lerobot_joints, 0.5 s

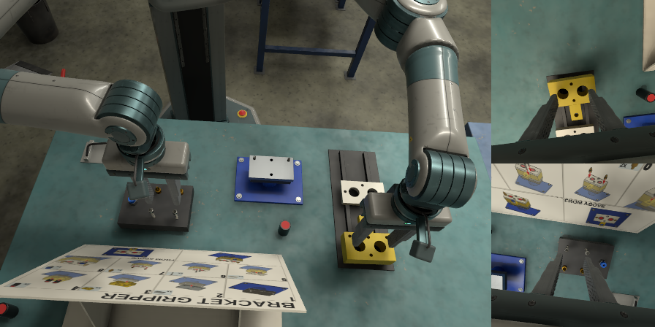R joints 91 38 -88 101 -89 92 -97, 616 -196 118, 0 0 -100, -34 -94 0, 42. L joints 87 15 -87 44 -93 90 10, 807 185 77, 0 0 -100, -33 -94 0, 61. Torso joints 704. Base. Camera 944 -152 756, -48 18 -86, 30 95 3
{"right_j1.pos": 90.6, "right_j2.pos": 38.4, "right_j3.pos": -87.7, "right_j4.pos": 101.1, "right_j5.pos": -89.2, "right_j6.pos": 92.2, "right_j7.pos": -97.2, "right_grip.pos": 33, "left_j1.pos": 87.5, "left_j2.pos": 15.2, "left_j3.pos": -86.9, "left_j4.pos": 44.4, "left_j5.pos": -93.5, "left_j6.pos": 89.8, "left_j7.pos": 9.8, "left_grip.pos": 48, "t1.pos": 704.2, "forward.pos": 0.0, "left.pos": 0.0, "turn_left.pos": 0.0}

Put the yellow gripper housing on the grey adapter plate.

{"right_j1.pos": 90.6, "right_j2.pos": 38.4, "right_j3.pos": -87.7, "right_j4.pos": 101.1, "right_j5.pos": -89.2, "right_j6.pos": 92.2, "right_j7.pos": -97.1, "right_grip.pos": 33, "left_j1.pos": 86.9, "left_j2.pos": 14.6, "left_j3.pos": -87.0, "left_j4.pos": 42.8, "left_j5.pos": -93.7, "left_j6.pos": 89.0, "left_j7.pos": 9.4, "left_grip.pos": 90, "t1.pos": 704.2, "forward.pos": -0.1, "left.pos": 0.0, "turn_left.pos": 0.0}
